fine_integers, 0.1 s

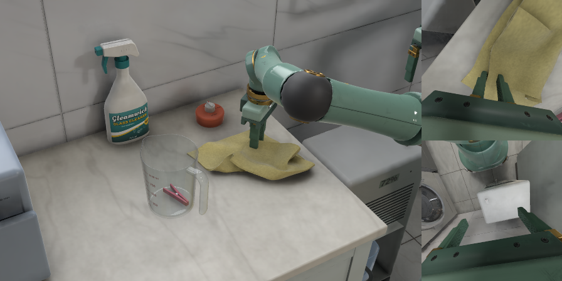R 377 6 935, 0 0 -100, 0 100 0, 110. L 464 446 819, -2 4 -100, -56 83 4, 23. Camera -478 1116 1750, 67 -39 -63, -49 -87 1
37693,578,93544,-15,-31408,-6,11000,46415,44616,81858,9107,-29955,-635,2295

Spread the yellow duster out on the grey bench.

37724,610,93537,-15,-31405,-1,11000,46460,44641,81687,9110,-29932,-516,2177
